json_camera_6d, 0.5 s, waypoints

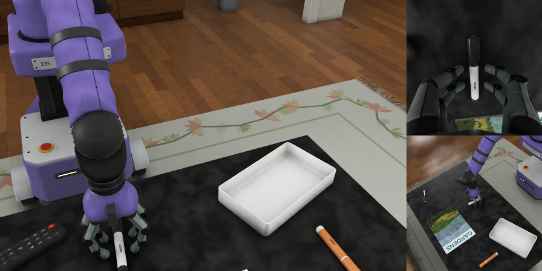R -159 200 747, 0 80 60, 97 -15 21, 38, tips 18 -27 147, 18 27 147, -18 27 147, -18 -27 147. Camera 624, 0 -80 -60
{"arm": {"position": [-0.159, 0.200, 0.747], "rotation": [-0.258, -0.575, 0.776, 0.966, -0.152, 0.209], "gripper": 0.038, "thumb": [0.018, -0.027, 0.147], "index": [0.018, 0.027, 0.147], "middle": [-0.018, 0.027, 0.147], "ring": [-0.018, -0.027, 0.147]}}

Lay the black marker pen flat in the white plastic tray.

{"arm": {"position": [-0.161, 0.203, 0.750], "rotation": [-0.258, -0.578, 0.774, 0.966, -0.154, 0.207], "gripper": 0.038, "thumb": [0.018, -0.027, 0.147], "index": [0.018, 0.027, 0.147], "middle": [-0.018, 0.027, 0.147], "ring": [-0.018, -0.027, 0.147]}}
